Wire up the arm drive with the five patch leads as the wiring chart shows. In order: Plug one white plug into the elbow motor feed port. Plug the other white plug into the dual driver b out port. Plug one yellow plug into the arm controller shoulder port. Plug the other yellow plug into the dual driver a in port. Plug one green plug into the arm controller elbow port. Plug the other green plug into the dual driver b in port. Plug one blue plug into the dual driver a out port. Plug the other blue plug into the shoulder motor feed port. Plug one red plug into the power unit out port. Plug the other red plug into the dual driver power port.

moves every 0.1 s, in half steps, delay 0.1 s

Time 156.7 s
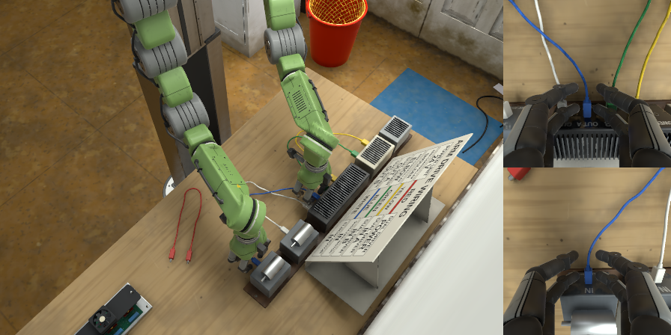C558 R489795362500600501567500575024t519481647i518520647m482520647r482480647e452729430 L534797410500600501570500571025t518520647i518479647m482480646r482518646e516725485

hold
R496474505 L498470508497500501500r500507502
R495452509494502498500 L494442513494502500500
R497440516481508494500 L495432515482510498500m500501500r500501500
R499438527473516491500 L499434516475520500500r500497499
R505442531482536498500 L508442515484536503500r500496499
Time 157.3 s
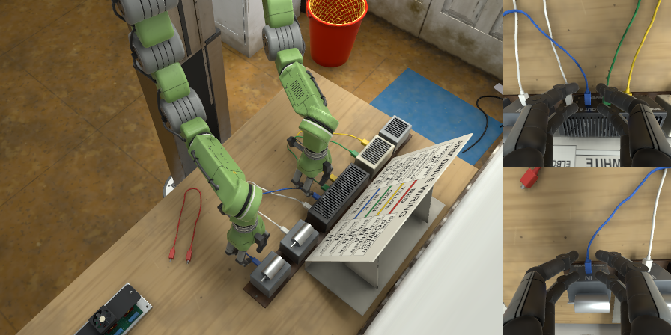C558 R489784365503599489571505570024t519481647i518520647m482520647r482480647e448731438 L533784412499599489575508566025t518520647i518480647m482479647r482523648e514729494

R511450531496558505500 L513454511501552504500
R518458527511568506500 L517460506512558502500
R521464526519564500500 L518464502518558495500
R517466525518550495500 L514466502516546490500
R511470523515536492500 L509470505509532490500
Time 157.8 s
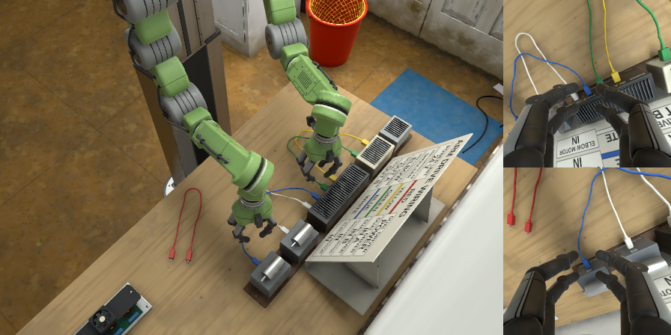C558 R493773372497600496597504524024t519481647i518520647m482520647r482480647e450728436 L537773414497600498597503524025t518520647i518480647m482480647r482521647e517724488

R503480518508518494500 L502480507504516493500
R499492510503506497500 L499490508
hold
L502500501500500500500
hold
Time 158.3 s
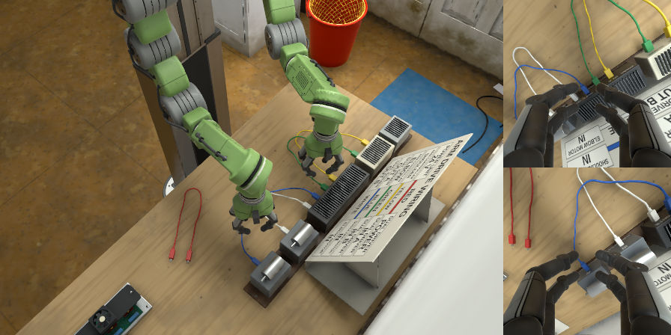C558 R493770375500600500599500516024t519481647i518520647m482520647r482480647e451728436 L537770415500600500599500517025t518520647i518480647m482480647r482521647e517724487

hold
hold
R499500504 L499498504
R499502504 L499502504
L499502504
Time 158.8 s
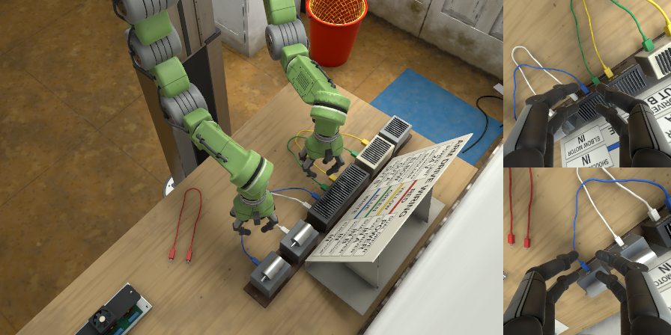C558 R493771374500600500599500516024t519481647i518520647m482520647r482480647e451728436 L538771415500600500599500516025t518520647i518480647m482480647r482521647e517724487

R499500502
hold
hold
B500499499
B497493496
B493483489
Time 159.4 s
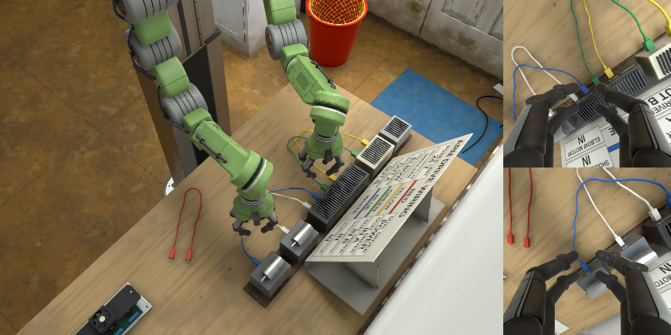C558 R493771374500600500599500516024t519481647i518520647m482520647r482480647e449728435 L537771414500600500599500516025t518520647i518480647m482480647r482521647e516724487

B489473482
B486464476
B482456471
B479450467
B477446464
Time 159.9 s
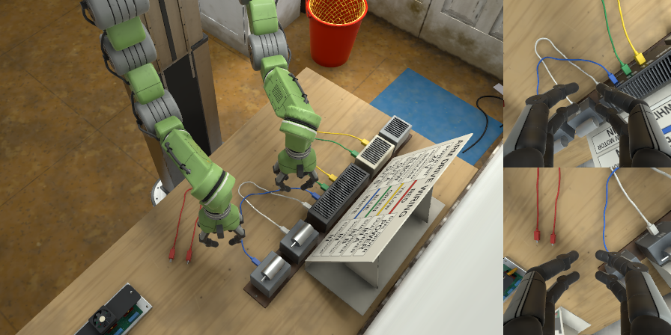C558 R469771365500600500600500509024t519481647i518520647m482520647r482480647e430728429 L516771402500600500600500509025t518520647i518480647m482480647r482521647e500724476

B477445463
B477446463
B478449465
B480453468
B483459473
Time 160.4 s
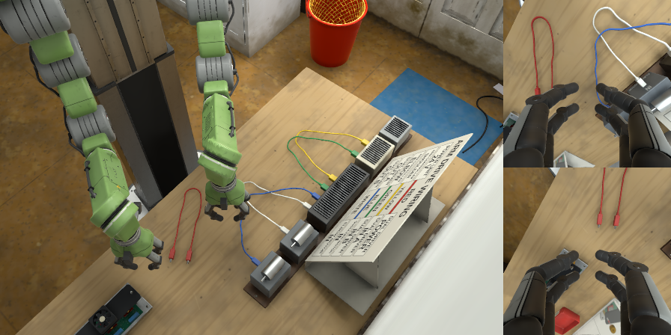C558 R416771351500600500600500494024t519481647i518520647m482520647r482480647e385728420 L468771381500600500600500494025t518520647i518480647m482480647r482521647e462724455

B487467478
B491477484
B495487491
hold
hold
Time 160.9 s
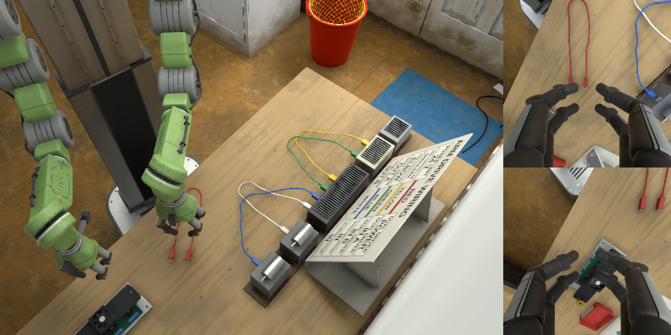C558 R394771348501600500599499488024t519481647i518520647m482520647r482480647e371728419 L448771374500600500599500488025t518520647i518480647m482480647r482521647e449724450

hold
hold
hold
hold
hold
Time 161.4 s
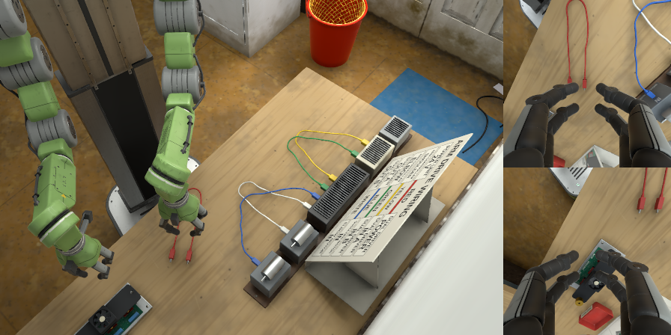C558 R395771348500600500599500488024t519481647i518520647m482520647r482480647e371728419 L449771374500600500599500488025t518520647i518480647m482480647r482521647e449724450

hold
L505500504
hold
R503498503 L501500503
R506506515497500497500 L499518502504500499500
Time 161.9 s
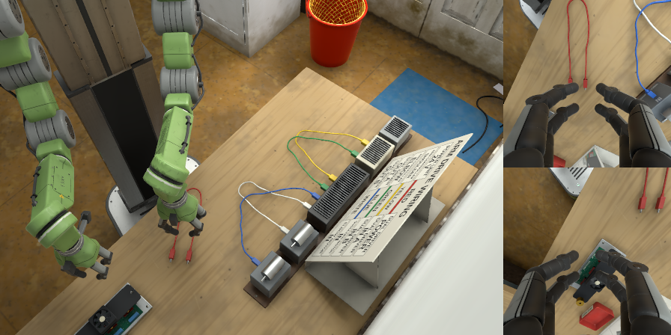C558 R395771348500600500599500488024t519481647i518520647m482520647r482480647e371728419 L449771374500600500599500488025t518520647i518480647m482480647r482521647e449724450

R512518527492500493500 L497548503511500499500
R519532540482500492500 L496582505508502501500
R523538545474500489500 L498606506
R523534545478502491500 L498590508491502501500
R519528538485502493500 L498558508485500501500
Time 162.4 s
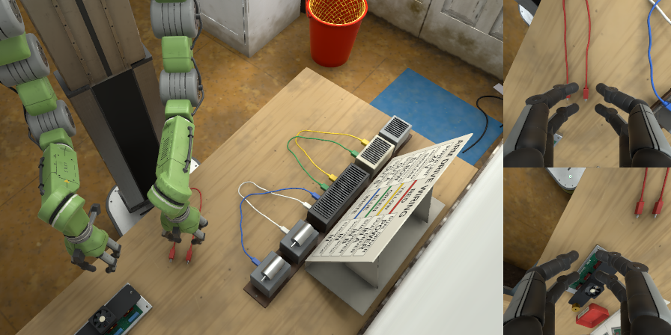C558 R399779356507599487599492488024t519481647i518520647m482520647r482480647e365733436 L448791375500600506599501487025t518520647i518480647m482480647r482521647e449725449

R511518523490500497500 L500528506485500499500
R506506508496500499500 L501510504
R501500503
L500500500499500502500
hold
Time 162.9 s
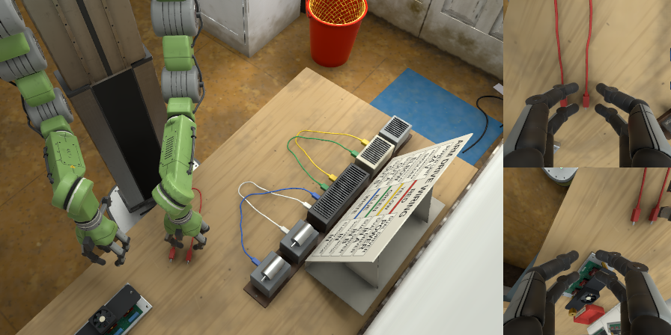C558 R401782359509598481599489488024t519481647i518520647m482520647r482480647e364733440 L448796375500600499599500487025t518520647i518480647m482480647r482521647e449727453

hold
hold
hold
L497510495
L497524491
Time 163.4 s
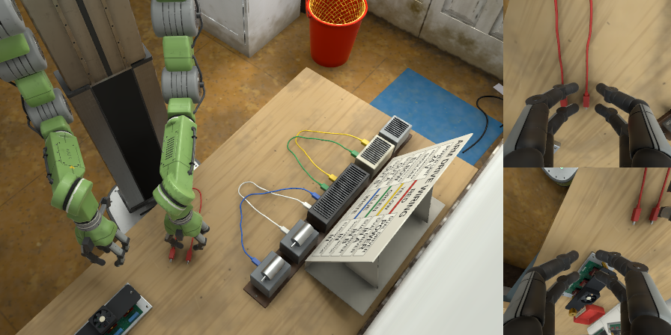C558 R401782359509598481599489488024t519481647i518520647m482520647r482480647e363733440 L448796375499600499599500487025t518520647i518480647m482480647r482521647e449727453

L499532491
L499534497
L499528502
L499520504
L501508503
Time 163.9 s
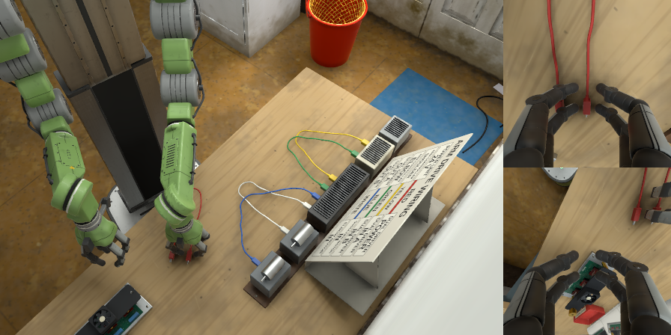C558 R401782359509598482599489488024t519481647i518520647m482520647r482480647e363733440 L447805373499600499599501487025t518520647i518480647m482480647r482521647e449726449

L501502503
hold
hold
L501498504t500495500i500505500m500506500r500494500
hold
L499498502t500495500i500505500r500494500
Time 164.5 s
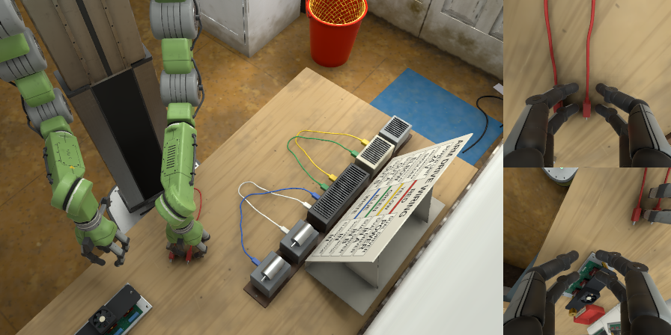C558 R401782359509598482599489488024t519481647i518520647m482520647r482480647e363733440 L448805374499600499599500487020t518518647i518482647m482482647r482518647e449726450

Lt500495500i500505500m500506500r500494500
Lt500495500i500505500m500506500r500494500
Lt500495500i500505500m500506500r500494500
Lt500495500i500505500m500501499r500499499
Lt500495500i500505500
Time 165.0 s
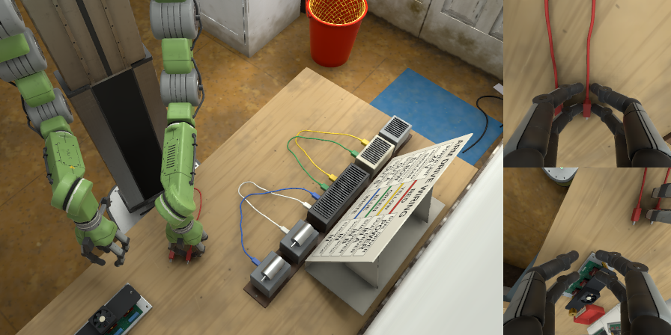C558 R401782359509598481599489488024t519481647i518520647m482520647r482480647e363733440 L447805373499600499599500487007t518511647i518488647m482487648r482513648e449726450

Lt500495500i500505500
Lt500495500i500505500
Lt500494500i500506500
Lt500494499i500507499
Li500508499
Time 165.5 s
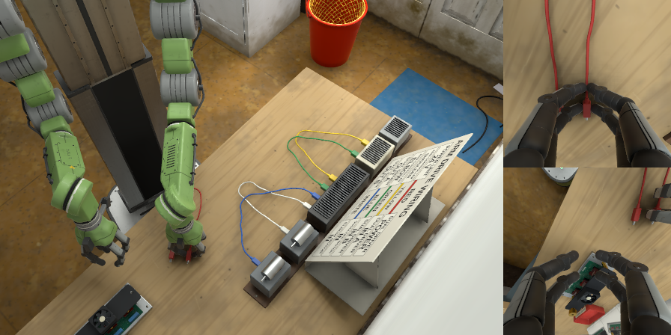C558 R401782359509598481599489488024t519481647i518520647m482520647r482480647e363733440 L447805373499600499599500487000t518506648i518492648m482486647r482514647e449726450

Lt500484491i500522488m500520491r500480491
Lt500472482i500538473m500536478r500463478
Lt500463472i500548458m500546465r500454465
Lt500466474
L503490503t500467476i500546460m500545466
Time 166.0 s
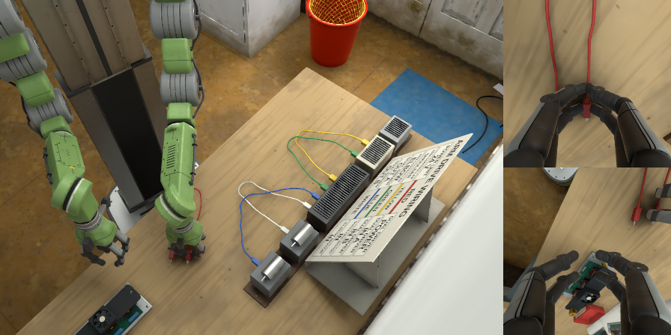C558 R401782359509598482599489488024t519481647i518520647m482520647r482480647e363733440 L447805373499600499599500487000t518501646i518494647m482489646r482511646e449726450

L507466504500498500500
R508500507 L518454508500484500500
R532500519501500498500 L545462517500460500500
R556502533503500497500 L568478522500440500500
R582504546506500496500 L574490524500432500500
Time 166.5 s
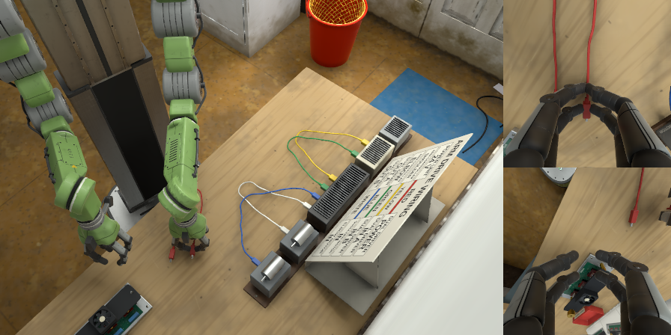C558 R406782362509598482599488488024t519481647i518520647m482520647r482480647e363733439 L454797376500600498600500508000t518502646i518493648m482489646r482511646e451728454

R598506553506500496500 L573496526500432500500
R604508555508500496500 L578498526501434498500
R596520553514500502500 L578498526503446499500
R577538540520500515500 L567498522500472500500
R553550526521500520500 L547500517
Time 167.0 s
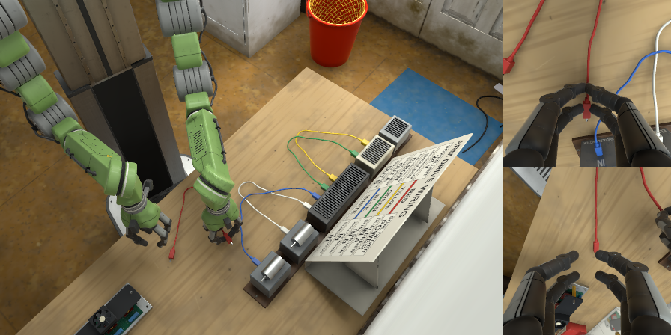C558 R429785374509599489599489487024t519481647i518520647m482520647r482480647e367733434 L473797382500600499582500558000t518502646i518493648m482489646r482511646e456729457

R525552513513500511500 L522500509
R504542506
R497522503
L495498503501500498500
R497498501500500500500
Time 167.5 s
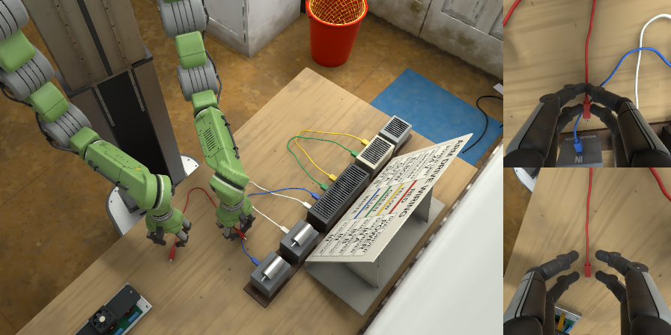C558 R436797378500600499599500486024t519481647i518520647m482520647r482480647e376733427 L480797384500600498580501560000t518502646i518493648m482489646r482511646e458729459

hold
hold
hold
hold
hold
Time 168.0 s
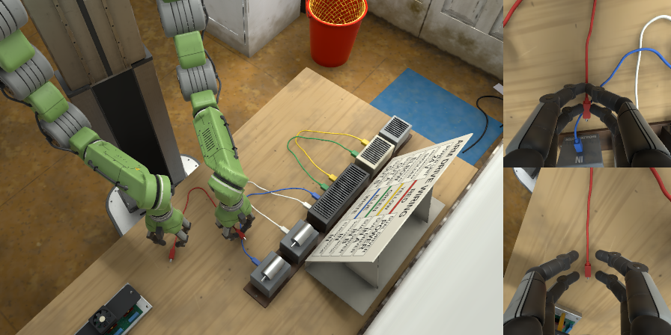C558 R436797378500600499599500486024t519481647i518520647m482520647r482480647e376733427 L480797384501600499580500561000t518502646i518493648m482489646r482511646e458729458

R497510491
R498522480
R498530487
R499532496
R499528502
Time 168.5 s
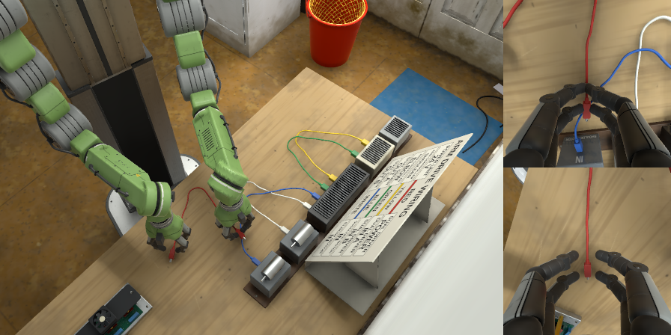C558 R435801375500600499599500486024t519481647i518520647m482520647r482480647e377733426 L479797384501600499580500561000t518502646i518493648m482489646r482511646e458729458

R499520504
R499510502
hold
hold
Rt500499500
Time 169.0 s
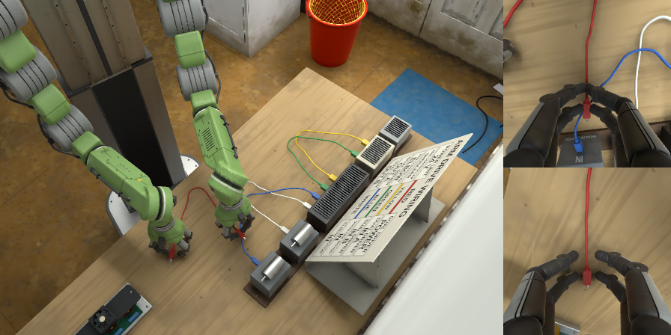C558 R436806375500600499599500486023t519480646i518520646m482520647r482480647e377733425 L479797384501600499580500561000t518502646i518493648m482489646r482511646e458729458

Rt500501500i500499500m500498500r500502500
R497500501t500505500i500495500m500495500r500505500
R497498501m500495500
Rt500505500m500495500r500505500 L499498502
Rt500505500i500495500m500495500r500505500
Rt500505500i500495500m500495500r500505500
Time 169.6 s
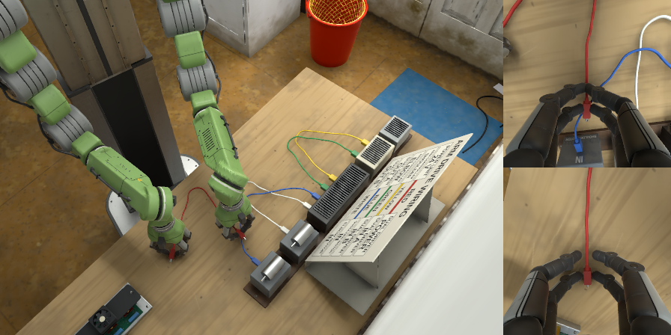C558 R436805375500600499599500486012t519487647i518515646m482514647r482486647e377733425 L479797384501600499580500561000t518502646i518493648m482489646r482511646e458729459

Rt500505500m500494500r500505500
Rt500505500i500495500m500499499r500501499
Rt500505500i500495500r500500499
Rt500505500i500495500m500500499
Rt500505500i500495500
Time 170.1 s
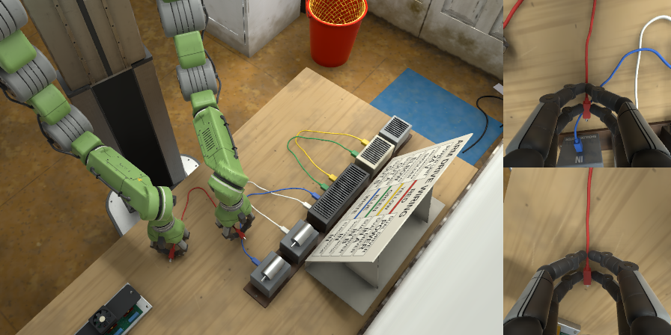C558 R436805375500600499599500486000t519494647i518509647m482514647r482486647e377733425 L479797384501600499580500561000t518502646i518493648m482489646r482511646e458729459

Rt500506500i500494500
Ri500493499
Rt500507497i500491496m500493498r500506498
Rt500521488i500472483m500473487r500526487
Rt500532478i500457468m500459473r500541474
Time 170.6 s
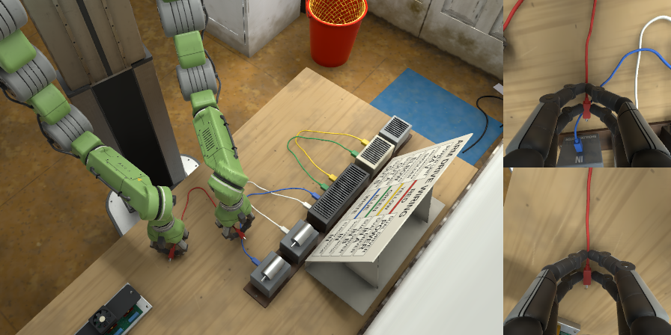C558 R436805375500600499599500486000t519496648i518508648m482512646r482488646e377733425 L479797384501600499580500561000t518502646i518493648m482489646r482511646e458729458

Rt500536473i500452459m500454465r500546466
Ri500453460
Rt500533475i500454461
hold
L499498502
R499480502500498500500 L499480502
R499452502502496501500 L499456502497500501500
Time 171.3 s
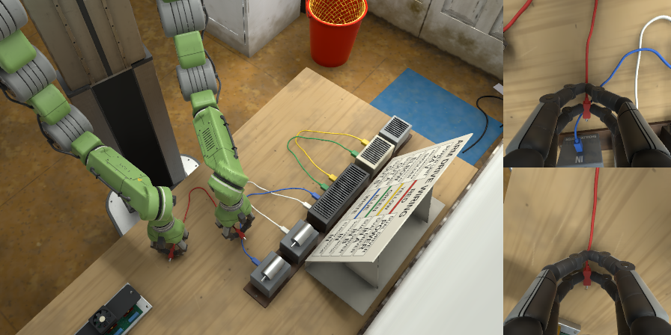C558 R435805375500600499599500486000t519498647i518506647m482511646r482489646e377733425 L479797384501600499580500561000t518502646i518493648m482489646r482511646e458729459

R499426502506484500500 L501430504485502499500
R499412502511470499500 L501412509470506496500
R503400505502456494500 L511412531472508497500
R508396515488444486500 L528422556486510498500
R527412534487440489500 L541448574506510500500
